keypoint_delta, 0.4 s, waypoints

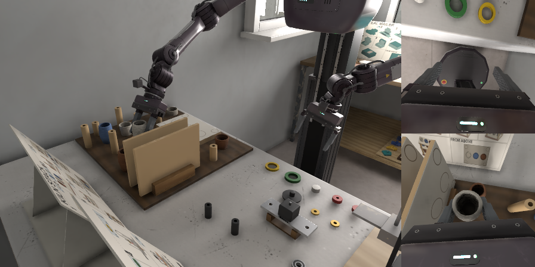R -213 474 860, -35 77 -54, -84 0 55, 50. L 393 532 907, -29 96 0, -68 -20 71, 110. Base. Camera 1322, -1 49 87, 100 1 0

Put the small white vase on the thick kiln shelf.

R552500644568500508558499448 L500500500 B500500500
